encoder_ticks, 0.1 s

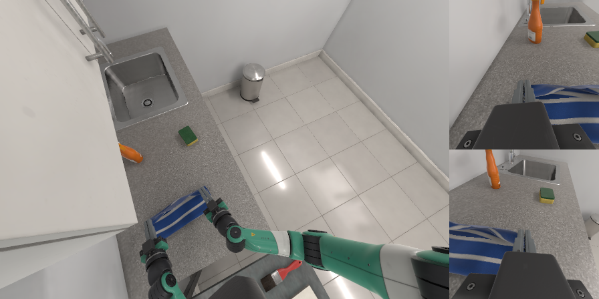R joints -49 -4 88 -54 -51 69, 370 -8 244, 86 3 -51, 3 -100 1, 2. L joints 10 -15 99 16 -27 -18, 391 235 244, 86 2 -52, 2 -100 0, 2. Torso joints 562. Base. Head -37 69. Camera 245 -33 943, 29 -22 -93, -60 -80 0
1491,2008,3053,1433,1466,2838,2,2156,1881,3175,2227,1744,1840,2,562,0,0,2048,1631,2830

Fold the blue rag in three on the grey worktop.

1411,1978,2994,1289,1463,3027,2,2192,1822,3118,2551,1888,1503,2,562,0,0,2048,1631,2830
